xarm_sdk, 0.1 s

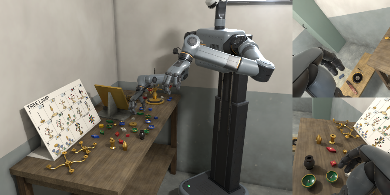R 522 -200 124, -3 39 -92, 100 8 0, 57, tips 16 10 123, 27 83 124, 6 84 125, -13 40 67. L 620 294 426, 3 -1 -100, -96 -27 -2, 58, tips 17 -10 123, 27 -84 124, 6 -84 124, -13 -40 66. Base. Camera 1325 1244 810, -48 -81 -34, -86 52 -2
right.set_servo_cartesian([522.2, -199.6, 124.4, 179.8, -22.9, 94.6])
right.set_gripper_position(507)
right.move_thumb(16.4, 9.8, 123.4)
right.move_index(26.9, 83.3, 124.2)
right.move_middle(5.6, 83.8, 124.5)
right.move_ring(-13.1, 40.0, 66.7)
left.set_servo_cartesian([620.2, 294.1, 425.6, -178.6, -1.1, -74.6])
left.set_gripper_position(512)
left.move_thumb(17.0, -9.6, 123.2)
left.move_index(26.9, -83.7, 124.4)
left.move_middle(5.6, -84.1, 124.1)
left.move_ring(-13.1, -40.1, 66.4)
base.move(0.0, 0.0, 0.0)

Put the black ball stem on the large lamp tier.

right.set_servo_cartesian([548.5, -154.8, 114.5, 180.0, -24.9, 93.5])
right.set_gripper_position(506)
right.move_thumb(16.3, 10.1, 123.4)
right.move_index(27.0, 83.5, 124.2)
right.move_middle(5.6, 84.0, 124.5)
right.move_ring(-13.2, 40.1, 66.2)
left.set_servo_cartesian([620.0, 294.3, 425.6, -178.6, -1.2, -74.6])
left.set_gripper_position(515)
left.move_thumb(17.1, -9.8, 123.2)
left.move_index(27.0, -83.9, 124.4)
left.move_middle(5.6, -84.6, 124.1)
left.move_ring(-13.2, -40.0, 66.5)
